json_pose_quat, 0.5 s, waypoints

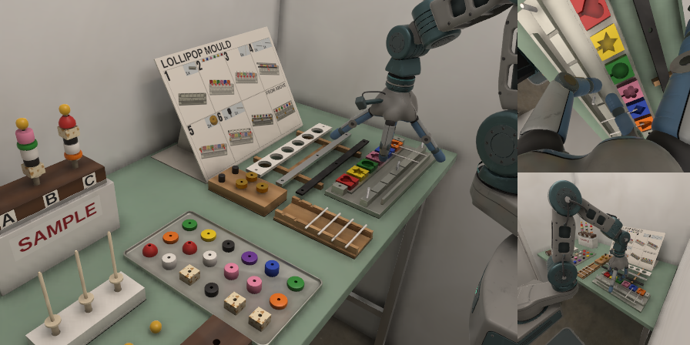R 479 -189 925, 0 2 -100, 29 -96 -2, 15, tips 0 -17 157, 124 0 138, 0 17 158, -124 0 138. Base. Camera 143 758 1434, 51 -68 -52, -79 -62 4
{"arm": {"position": [0.479, -0.189, 0.925], "rotation": [0.010, -0.989, -0.147, -0.001], "gripper": 0.015, "thumb": [0.000, -0.017, 0.157], "index": [0.124, 0.000, 0.138], "middle": [0.000, 0.017, 0.158], "ring": [-0.124, 0.000, 0.138]}, "base": [0.000, 0.000, 0.000]}

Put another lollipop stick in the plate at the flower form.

{"arm": {"position": [0.487, -0.075, 0.925], "rotation": [0.028, -0.909, -0.414, 0.024]}}
